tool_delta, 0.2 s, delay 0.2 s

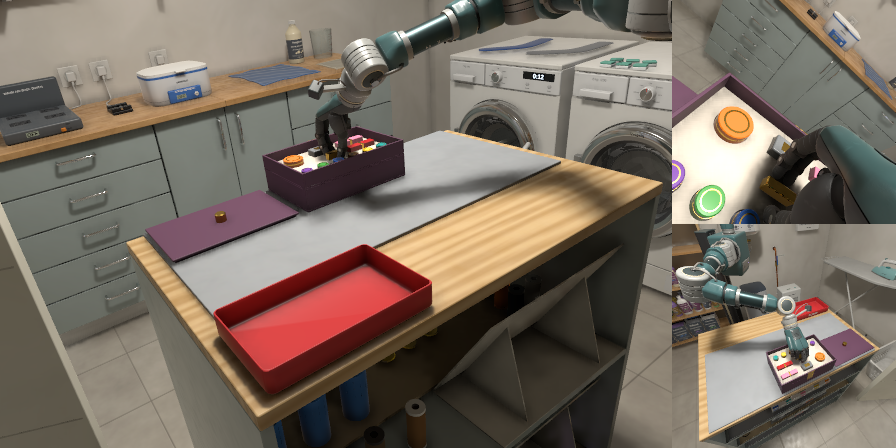R -41 362 1067, -2 100 5, -58 -5 81, 26, tips 15 25 124, 24 66 125, 7 67 126, -10 41 65, -22 40 58. Base. Camera 449, -5 45 89, 99 10 0

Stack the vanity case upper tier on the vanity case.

R502501486500500500501t500499500i500500500m500500500r500500501l500500500 B500500500
